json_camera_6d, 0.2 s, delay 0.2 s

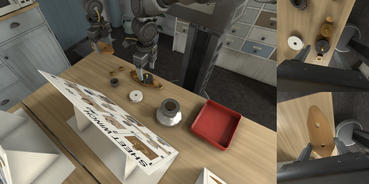R -176 -229 786, 8 62 78, 59 -66 47, 73. L 37 -94 691, 8 63 77, 59 -66 47, 80. Base. Camera 546, -8 -63 -78
{"right": {"position": [-0.176, -0.229, 0.786], "rotation": [-0.804, -0.421, 0.421, 0.590, -0.657, 0.469], "gripper": 0.073}, "left": {"position": [0.037, -0.094, 0.691], "rotation": [-0.804, -0.419, 0.422, 0.589, -0.656, 0.472], "gripper": 0.080}, "base": [0.000, 0.000, 0.000]}

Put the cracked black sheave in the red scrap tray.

{"right": {"position": [-0.176, -0.229, 0.786], "rotation": [-0.804, -0.422, 0.420, 0.590, -0.657, 0.469], "gripper": 0.063}, "left": {"position": [0.038, -0.088, 0.697], "rotation": [-0.804, -0.418, 0.422, 0.589, -0.656, 0.472], "gripper": 0.072}, "base": [0.000, 0.000, 0.000]}
